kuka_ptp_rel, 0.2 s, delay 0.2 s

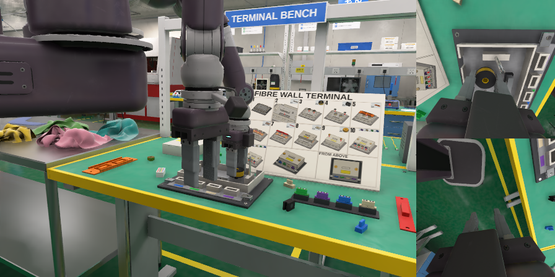R joints -17 -4 75 110 -45 0 -43, 239 -135 134, 0 0 -100, 97 26 0, 38. L joints -12 65 19 72 0 24 -58, 497 92 39, -1 0 -100, -94 -34 1, 43. Torso joints 805. Base. Camera -15 -557 308, 52 83 -21, 85 -53 2

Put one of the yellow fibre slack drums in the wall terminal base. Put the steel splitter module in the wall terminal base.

L: PTP_REL {A1 0.00, A2 0.85, A3 -0.07, A4 -0.65, A5 0.01, A6 -0.13, A7 -0.01}
L: GRIP(33.0)
